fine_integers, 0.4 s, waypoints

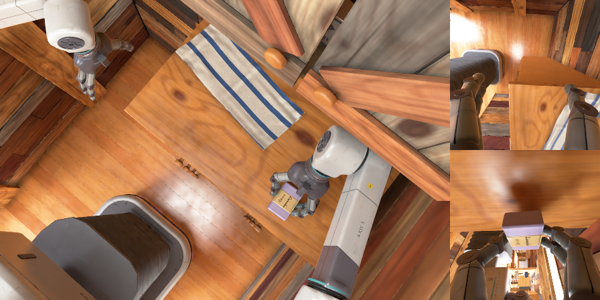R 576 -291 73, -51 -2 -86, 4 -100 1, 47, tips 0 -33 145, 12 31 147, -12 32 146. L 545 238 113, 0 0 -100, 100 0 0, 126, tips 0 75 145, 12 -74 147, -12 -74 147. Camera 484 -179 997, 10 9 -99, 64 -77 0
57636,-29080,7315,30122,512,-8350,4728,0,-3288,14533,1151,3129,14658,-1152,3172,14639,54533,23791,11283,-22178,-22247,38,12610,0,7524,14528,1151,-7383,14655,-1152,-7435,14684

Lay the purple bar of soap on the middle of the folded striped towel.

60715,-19087,7897,30609,-8267,-8395,3234,0,-1736,14172,1152,1892,14380,-1151,1833,14353,54571,23812,11248,-22182,-22242,64,12610,0,7473,14541,1151,-7377,14660,-1151,-7429,14689
